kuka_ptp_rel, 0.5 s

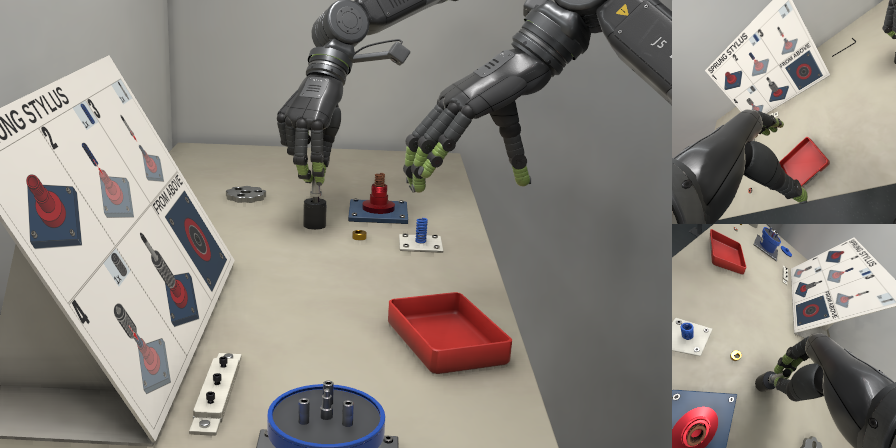R joints 87 29 -110 59 128 -41 -49, 607 -150 80, 0 0 -100, 50 87 0, 3, tips 15 38 125, 23 56 125, 6 57 125, -10 43 56, -22 42 51. L joints 46 39 -39 117 36 -97 46, 480 193 174, 0 0 -100, -100 0 0, 96, tips 15 12 123, 21 -106 124, 4 -106 125, -13 -107 122, -28 -104 102. Torso joints 366. Base. Camera 729 1066 427, -12 -94 -33, -99 11 3

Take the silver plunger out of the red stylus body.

R: PTP_REL {A1 -0.97, A2 -0.30, A3 0.42, A4 -0.80, A5 -0.07, A6 0.19, A7 -0.66}
R: GRIP(0.0)
